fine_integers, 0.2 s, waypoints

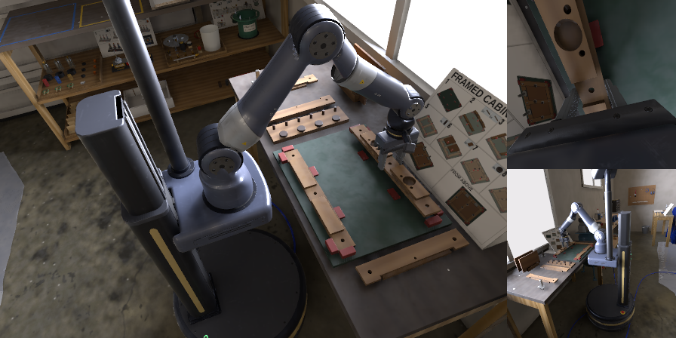R 554 -80 58, 0 -3 -100, -100 2 0, 50. Base. Camera 5 -637 846, 14 66 -74, 94 -32 -10
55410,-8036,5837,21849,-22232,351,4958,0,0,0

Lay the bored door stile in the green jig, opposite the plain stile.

55430,-8077,5864,21943,-22130,346,3964,1,-8,0
